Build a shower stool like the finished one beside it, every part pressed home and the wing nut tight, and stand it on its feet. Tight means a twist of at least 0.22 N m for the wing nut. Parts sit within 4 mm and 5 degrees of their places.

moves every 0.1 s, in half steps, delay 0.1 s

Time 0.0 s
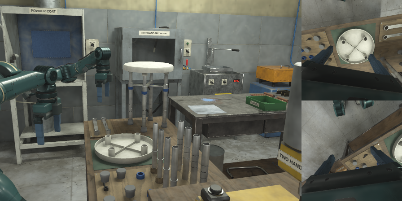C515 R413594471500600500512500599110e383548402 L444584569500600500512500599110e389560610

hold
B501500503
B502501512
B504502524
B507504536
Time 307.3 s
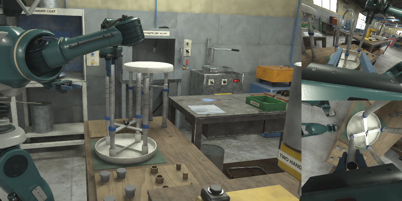C515 R456553555500600500550500587026e481503484 L397581620587500450450501413056e289542624

R500524500
R500526500
R500526500
R500528500
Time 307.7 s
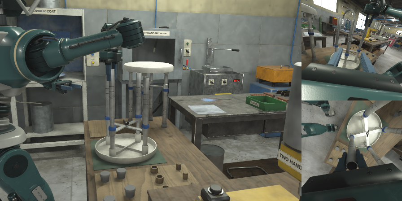C515 R456558555500600500550500587026e482505484 L397581620587500450450501413056e289542624

R499528498
R499526498
R499524498
R500520500
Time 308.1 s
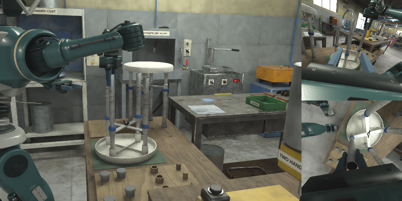C515 R456564555500600500550500587026e483507484 L397581620587500450450501413056e289542624

R500516500
R500512500
R500510500
R502510499
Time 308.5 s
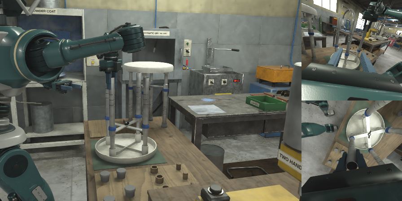C515 R456567555500600500550500587026e483509484 L397581620587500450450501413056e289542624

R502508499
R500508500
R500510500e498496501
R502512499
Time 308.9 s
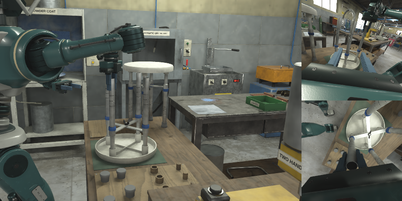C515 R456568555500600500550500587026e483509485 L397581620587500450450501413056e289543624

R502514499
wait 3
R502508499
R502502499
R502498499
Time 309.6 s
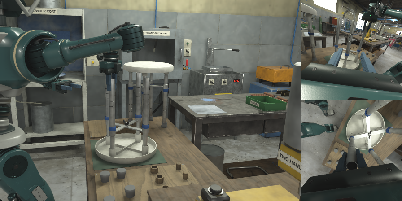C515 R456569555500600500550500587026e483508485 L397581620587500450450501413056e289543624

R501494497
R501492497
R502490499
R500488500
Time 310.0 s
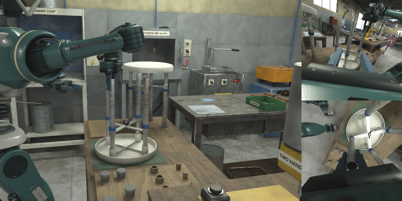C515 R456569555500600500550500587026e483509484 L397581620587500450450501413056e289543624

hold
hold
hold
R497494499
R497498499
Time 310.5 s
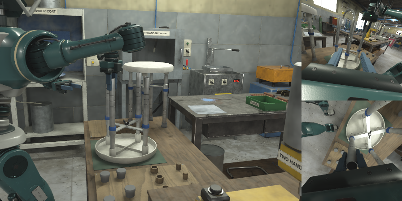C515 R456568555500600500550500587026e483508484 L397581620587500450450501413056e289543624

R498500501
R501500502
hold
hold
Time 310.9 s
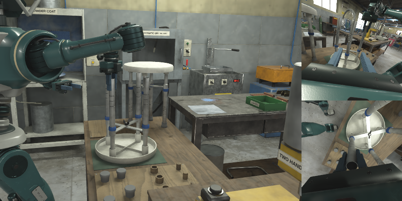C515 R456569555500600500550500587026e483509485 L397581620587500450450501413056e289543624

R500500500500500500536
hold
R500502500
hold
